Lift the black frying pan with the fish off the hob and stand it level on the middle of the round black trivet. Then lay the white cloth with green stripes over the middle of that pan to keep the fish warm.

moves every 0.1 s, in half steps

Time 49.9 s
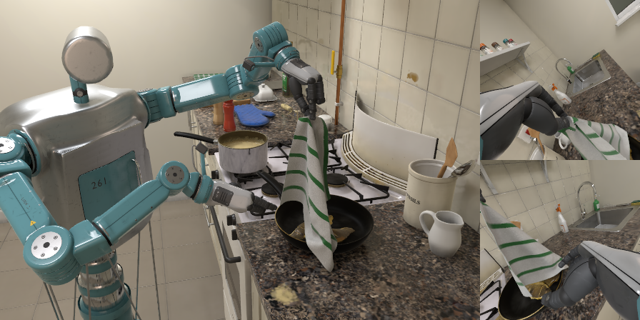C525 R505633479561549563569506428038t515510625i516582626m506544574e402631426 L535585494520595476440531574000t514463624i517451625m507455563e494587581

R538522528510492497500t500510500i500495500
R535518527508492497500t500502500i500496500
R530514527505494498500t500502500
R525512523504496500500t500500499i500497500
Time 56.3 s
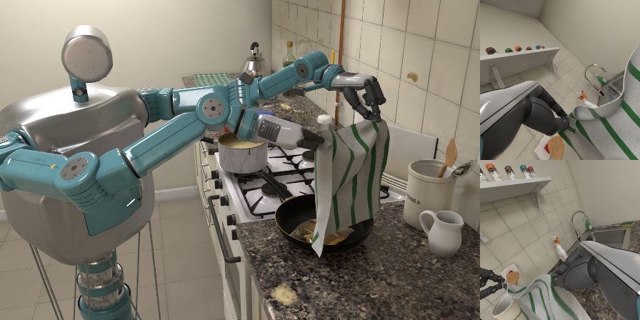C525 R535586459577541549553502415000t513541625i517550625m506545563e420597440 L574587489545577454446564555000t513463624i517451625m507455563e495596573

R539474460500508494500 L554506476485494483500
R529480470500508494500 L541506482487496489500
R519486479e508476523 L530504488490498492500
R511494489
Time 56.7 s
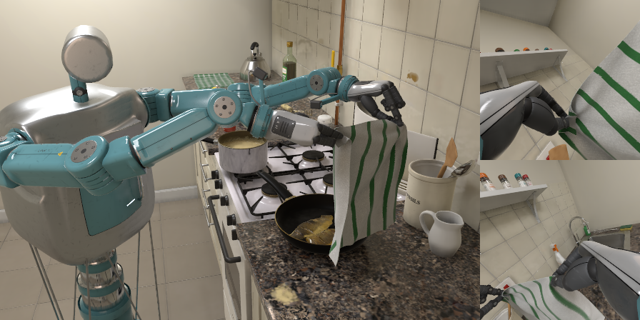C525 R541582452581538546549500413000t513541625i517550625m506545563e422592447 L583588485553568449451573547000t513463624i517451625m507455563e494597564

L503500497499498497500
hold
R500500500500502500500
hold
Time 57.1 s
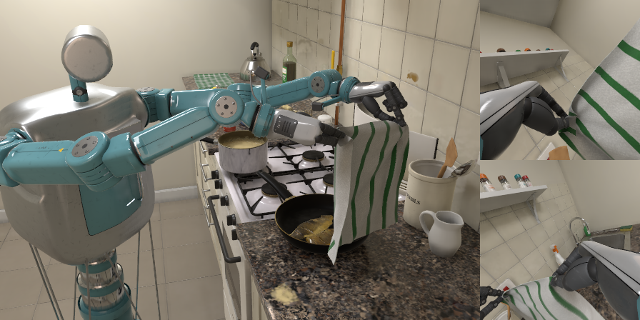C525 R542581451581537545549500413000t513541625i517550625m506545563e423591447 L584588485554567449451574546000t513463624i517451625m507455563e493597563

hold
hold
hold
hold
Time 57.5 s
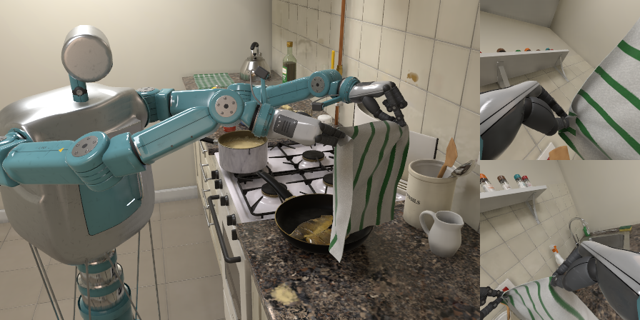C525 R542581451581537545549500413000t513541625i517550625m506545563e423591447 L584588485554567449451574546000t513463624i517451625m507455563e493597563

hold
hold
hold
hold
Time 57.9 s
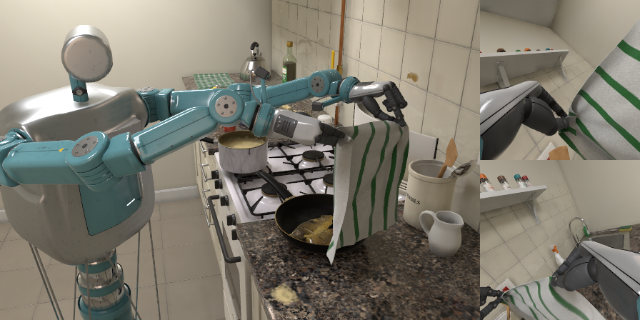C525 R542581451581537545549500413000t513541625i517550625m506545563e423591447 L584588485554567449451574546000t513463624i517451625m507455563e493597563

hold
hold
hold
hold
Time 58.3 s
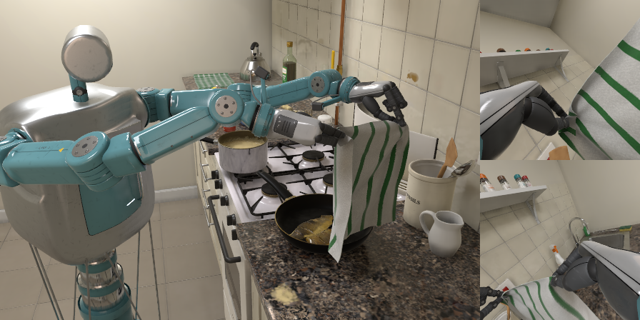C525 R542581451581537545549500413000t513541625i517550625m506545563e423591447 L584588485554567449451574546000t513463624i517451625m507455563e493597563

hold
hold
hold
hold
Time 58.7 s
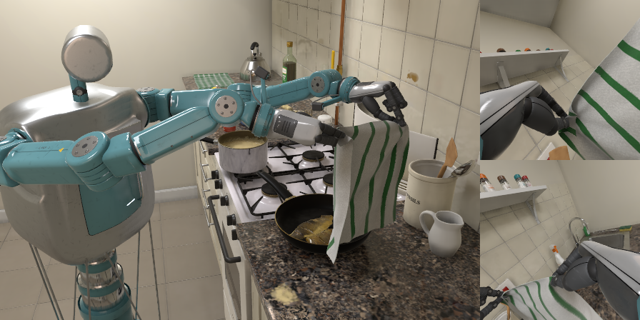C525 R542581451581537545549500413000t513541625i517550625m506545563e423591447 L584588485554567449451574546000t513463624i517451625m507455563e493597563

hold
hold
hold
hold
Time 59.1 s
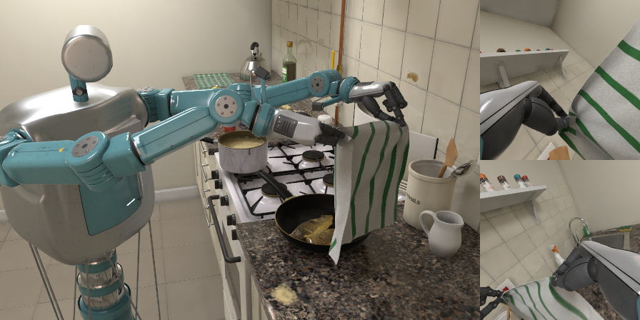C525 R542581451581537545549500413000t513541625i517550625m506545563e423591447 L584588485554567449451574546000t513463624i517451625m507455563e493597563

hold
hold
hold
hold
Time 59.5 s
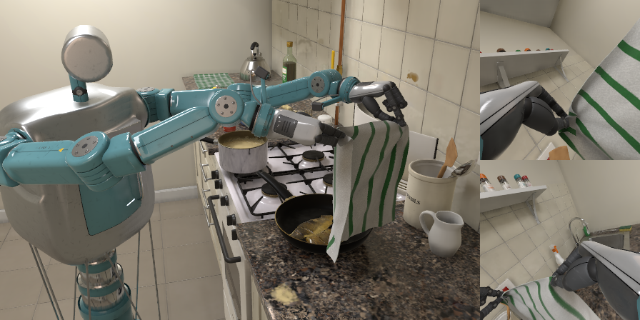C525 R542581451581537545549500413000t513541625i517550625m506545563e423591447 L584588485554567449451574546000t513463624i517451625m507455563e493597563

hold
hold
hold
hold
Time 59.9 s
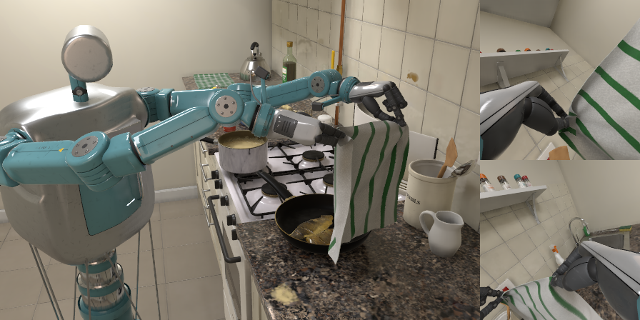C525 R542581451581537545549500413000t513541625i517550625m506545563e423591447 L584588485554567449451574546000t513463624i517451625m507455563e493597563

hold
hold
hold
R501522498 L503520499502502501500
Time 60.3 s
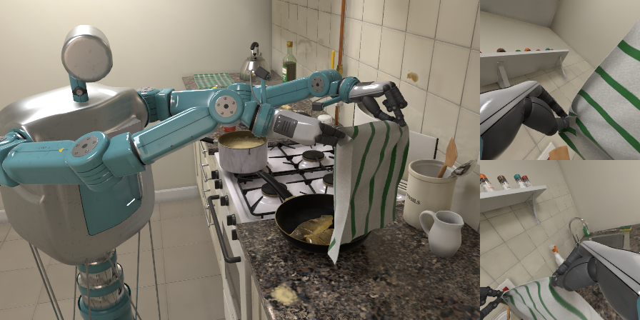C525 R542581451581537545549500413000t513541625i517550625m506545563e423591447 L584588485554567449451574546000t513463624i517451625m507455563e493597563

R501544496499500502500e496512483 L503542497505502504500
R503562499499500504500 L503560497506502507500
R499564504496500505500 L499562502508504507500
R487568516495498507500 L490562513511504511500e508518523
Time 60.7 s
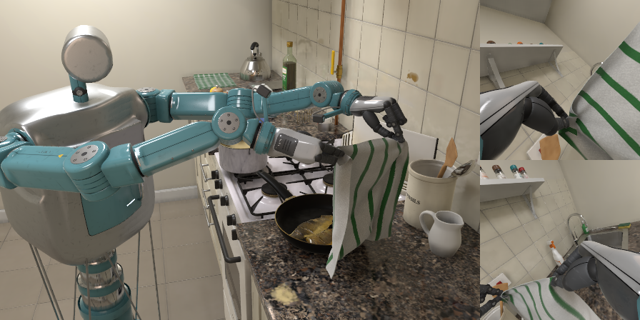C525 R542591451580539545549500413000t513541625i517550625m506545563e422595444 L584598484551571451450571550000t513463624i517451625m507455563e494601563

R478566528497496507500 L482560523514504514500
R469564540496496509500 L473558535517506517500
R466560549494496510500 L469552541519506518500
R462556552494496510500 L467550545521506519500
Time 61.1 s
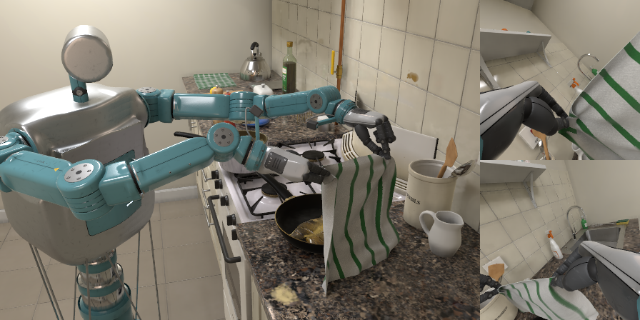C525 R536607459576546545551500414000t513541625i517551625m506545563e419602438 L579612492540582458444558560000t513463624i517451625m507455563e495605573

R462556552494496510500 L467550545521506519500
R462556552494496509500 L465550544521506519500
R462558552494496510500 L467550545521506519500
R462558554494496510500 L467548545521506519500
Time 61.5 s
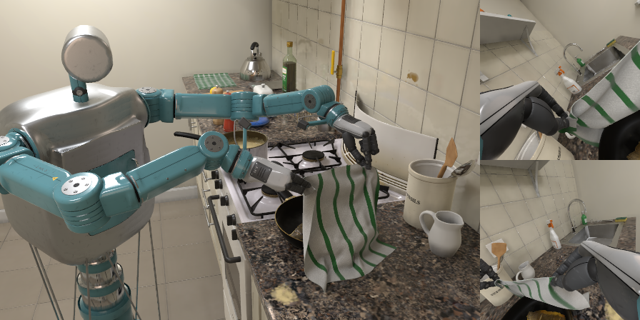C525 R527619470572553545553499415000t513541625i517551625m506545563e417608436 L571623502527591470440540569000t513463624i517451625m507455563e495607582

R462556554494496510500 L467550545521506519500
R462554554494496510500 L465548544521506519500
R462552554493494512500 L465546546521506519500e500496528
R461550556493494512500 L465544546522506520500
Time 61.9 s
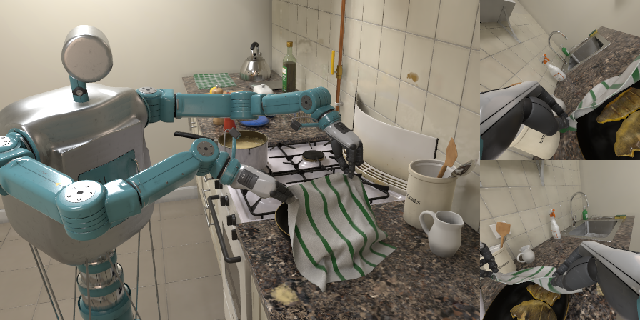C525 R519631481566561544555499417000t513541625i517550625m506545563e417612436 L563634512514598483439521576000t513463624i517451625m507455563e495608589

R458550557493494512500 L465542546523506518500
R458550559493494512500 L465542546521506517500
R460550557491494512500 L465540546521504517500
R465544551494496510500 L468536543518504514500
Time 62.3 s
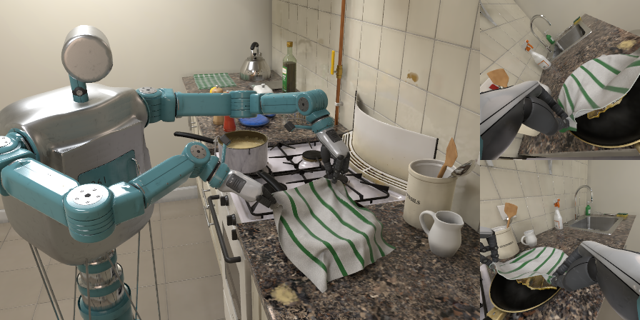C525 R510642494559568543559499419000t513541625i517550625m506545563e418615439 L555643523501600499441501580000t513463624i517451625m507455563e494609595

R468538543494496509500 L473532537513504510500
R473530537 L477528532510502508500
R477526532499498504500 L479524526508500507500
R481524527499500504500 L482522523505500504500
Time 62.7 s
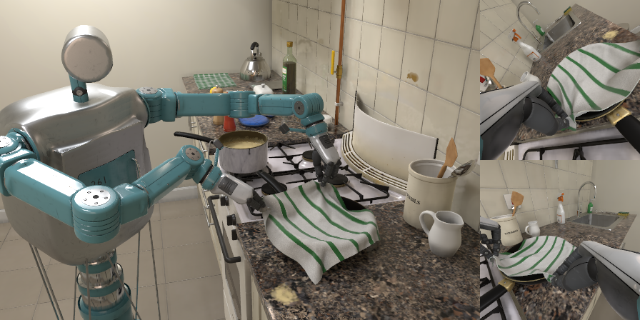C525 R504648501556571542560499420000t513541624i517550625m506545563e419618443 L550648529496600506442492581000t513463624i517451625m507455563e493610600

R482522523499500504500 L484518519503500503500
R490512515 L490510513503500503500
L496504505
hold
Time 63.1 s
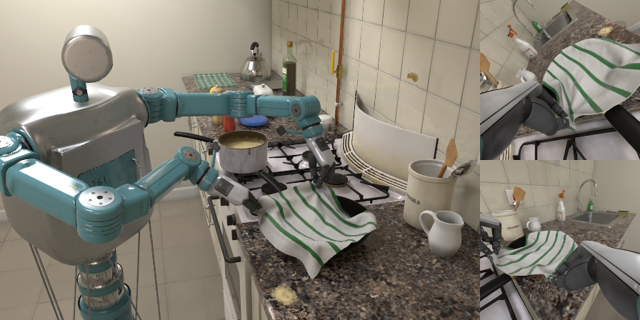C525 R501652505555573541560500420000t513541624i517550625m506545563e420620444 L547651533493599509442489581000t513463624i517451625m507455563e492611602

hold
hold
hold
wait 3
R510502502 L512502503
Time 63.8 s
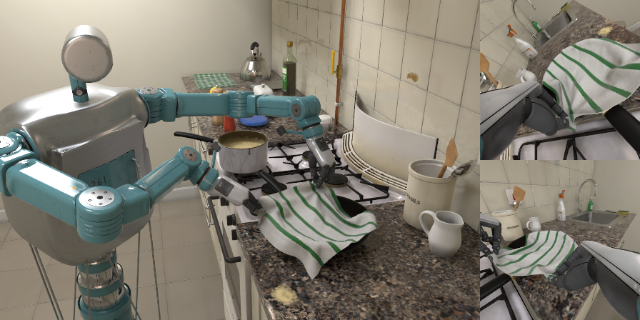C525 R502652505555573541560500420000t513541624i517550625m506545563e420620444 L548651533493599509442489581000t513463624i517451625m507455563e492611602

R521504506 L521504506
R527504508 L525504508
R522502509 L523502507
R513500505 L515500506501500498500
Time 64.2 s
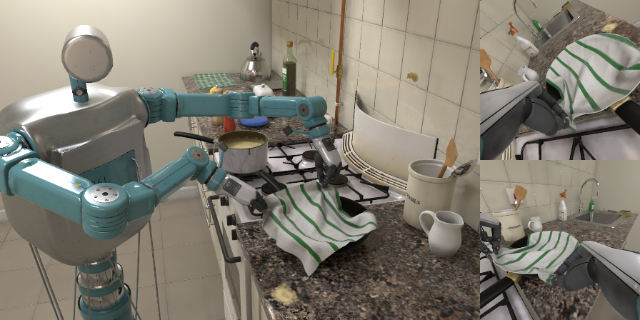C525 R506653507554573541560500420000t513541624i517550625m506545563e422619448 L552652534493599509442489581000t513463624i517451625m507455563e492611600

R504500501 L506500502
hold
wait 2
Rt507536481i507465479 Lt506465483i507532480
R500498500t505522489i504479489m500500503 L500498500t505477490i504520489m500501502
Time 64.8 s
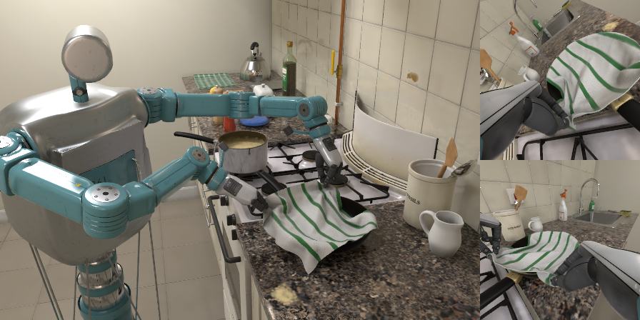C525 R507653507554573541560500420000t513541624i517551625m506545563e422619448 L553652534494599509442489581000t513463624i517451625m507455563e493611600

Rt503495499i500506500m500499506 Lt502502499i499492500m500501506
Rt502477500i499519500m500499510e502490501 Lt502520501i498473502m500501510
R500498500t502474500i498528499m500499508 L500496500t502523501i498472500m500500509
R498494499t501479500i498523500m500500505e503480497 L500494500
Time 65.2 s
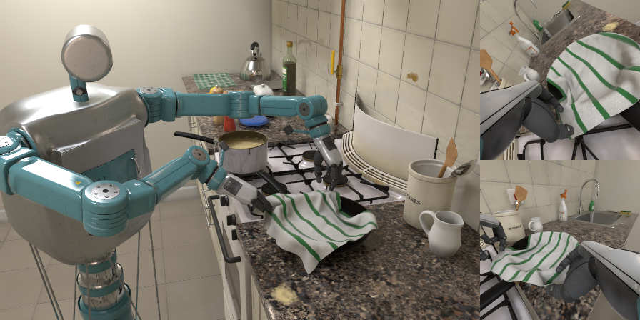C525 R507652507554573541560500420023t515520624i516573625m506543573e422618448 L553651535494599509442489581025t515481625i515426626m507456573e492611600

R492484493t500492500i499511500 L499484502t500507500i500493499
R484472487i500502500 L498472506
R475462482 L494460509
R469458479i500499500 L492454510
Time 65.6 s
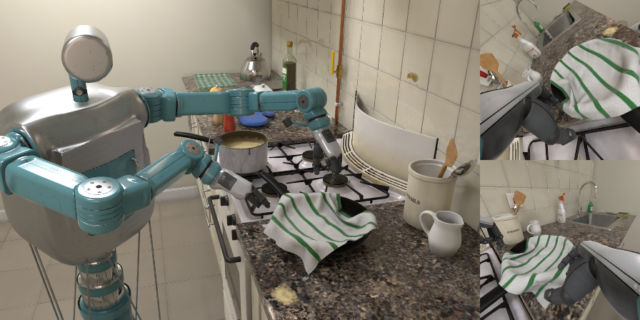C525 R503646503555573541560500420030t515515624i515578625m506544574e421614444 L552645536494599509442489581031t515485625i515422625m507456574e493609600

R463448473 L491442512
R456440465 L490430513498500499500e497468512
R448434458497498503500 L483424515496500499500
R445434453496498505500 L478422517495498496500
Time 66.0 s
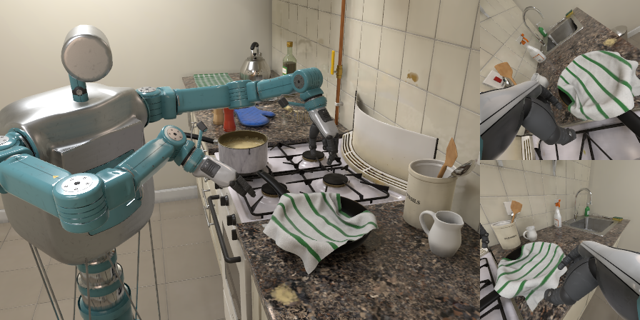C525 R493633496554574541561500421030t515515624i515578625m506544574e416607435 L549630539495600507442491581031t515485625i515422625m507456574e492603603

R444434446495498507500 L476424518491496494500
R442434441492498510500 L472424517488494491500
R441434438491496512500 L470426516487494490500
R444436441491496512500 L472430517487494490500
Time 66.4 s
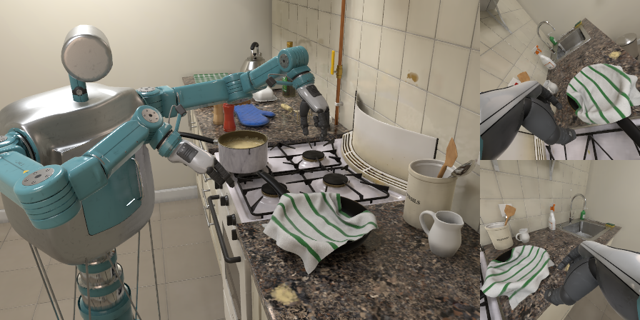C525 R482621485549578538562499422030t515515624i515578625m506544574e407597424 L544616542501600500439501579031t515485625i515422625m507456574e489600610

R456448453494498509500 L477444515488496493500
R468464466495498507500 L483462511491498494500
R484482481 L492482503
L497494501
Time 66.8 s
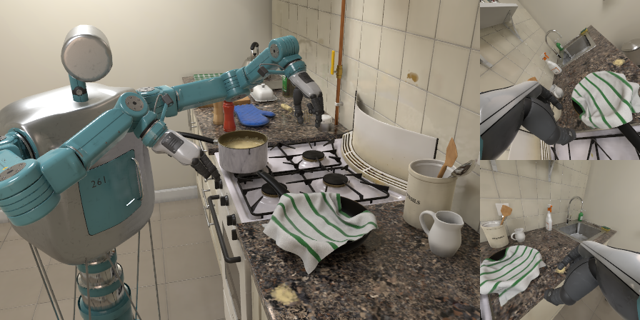C525 R474613477545582536564499423030t515515624i515578625m506544574e399592419 L541607544506600494438508578031t515485625i515422625m507456574e487598615

hold
L502500501
hold
R500498500
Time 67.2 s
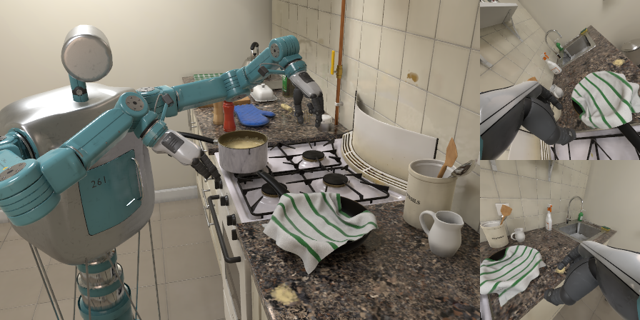C525 R474613477545582536563499423030t515515624i515578625m506544574e399592419 L541607544505600494438508578031t515485625i515422625m507456574e487598615

hold
hold
hold
hold
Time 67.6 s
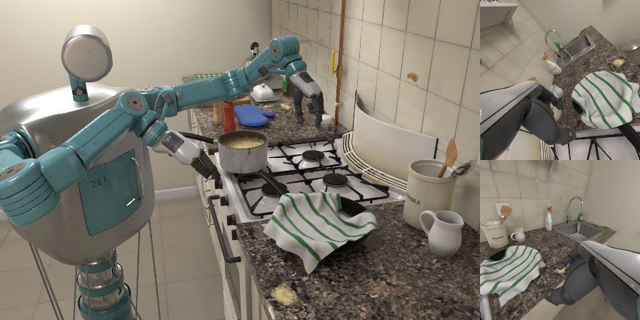C525 R474613477545582536563499423030t515515624i515578625m506544574e399592419 L541607544505600494438508578031t515485625i515422625m507456574e487598615

hold
hold
hold
hold
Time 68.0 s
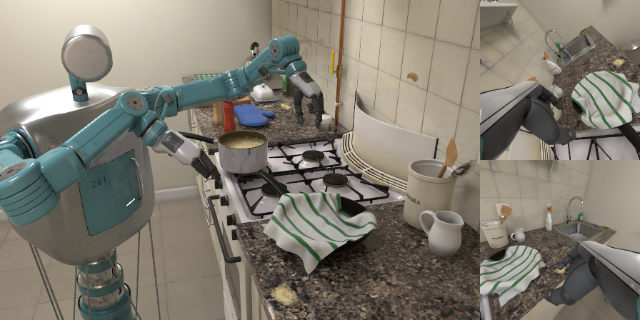C525 R474613477545582536563499423030t515515624i515578625m506544574e399592419 L541607544505600494438508578031t515485625i515422625m507456574e487598614

done
